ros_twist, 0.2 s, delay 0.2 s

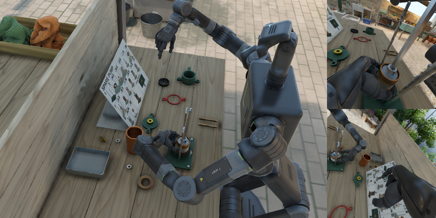R 449 -306 1102, 4 8 -100, 52 85 9, 44, tips 15 7 125, 15 87 125, 6 43 74, -10 40 66, -22 39 59. L 318 0 818, -80 -8 -59, -10 100 0, 47, tips 15 -4 125, 15 -89 125, 6 -43 74, -10 -40 66, -21 -39 60. Base. Camera 317 951 2000, 7 -70 -71, -99 -15 6

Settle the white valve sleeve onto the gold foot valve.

right_twist: {linear: {x: 0.000, y: 0.000, z: 0.000}, angular: {x: 0.00, y: 0.00, z: 0.00}}
right_gripper: {position: 0.044}
right_thumb: {thumb_x: 0.000, thumb_y: 0.000, thumb_z: 0.000}
right_index: {index_x: 0.000, index_y: 0.000, index_z: 0.000}
right_middle: {middle_x: 0.000, middle_y: 0.000, middle_z: 0.000}
right_ring: {ring_x: 0.000, ring_y: 0.000, ring_z: 0.000}
right_little: {little_x: 0.000, little_y: 0.000, little_z: 0.000}
left_twist: {linear: {x: 0.000, y: 0.000, z: 0.000}, angular: {x: 0.00, y: 0.00, z: 0.00}}
left_gripper: {position: 0.043}
left_thumb: {thumb_x: 0.000, thumb_y: -0.015, thumb_z: 0.000}
left_index: {index_x: 0.000, index_y: 0.023, index_z: 0.000}
left_middle: {middle_x: 0.000, middle_y: 0.000, middle_z: 0.000}
left_ring: {ring_x: 0.000, ring_y: 0.000, ring_z: 0.000}
left_little: {little_x: 0.000, little_y: 0.000, little_z: 0.000}
cmd_vel: {linear: {x: 0.000, y: 0.000}, angular: {z: 0.00}}
